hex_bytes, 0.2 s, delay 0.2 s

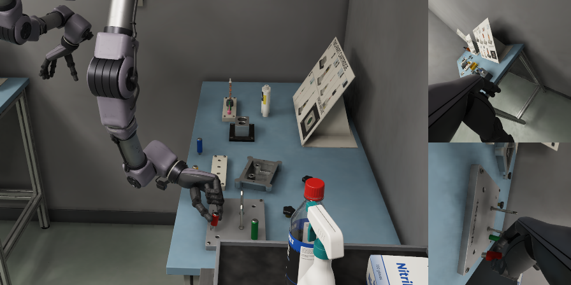R -1 825 1121, 33 52 -79, 92 0 38, 5, tips 15 31 124, 21 56 126, 5 45 62, -12 43 55, -28 40 51. L -578 741 1892, 0 100 -10, 94 -3 -35, 96, tips 15 12 123, 26 -105 124, 5 -106 125, -16 -106 122, -40 -102 103. Base. Camera 898, 0 48 88, 100 0 0

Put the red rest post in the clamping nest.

83F7F68628447EA8C6FFF800800800800800800800800800800800800800800800800800800800800800000800800800800800800800800800800800800800800800800800800
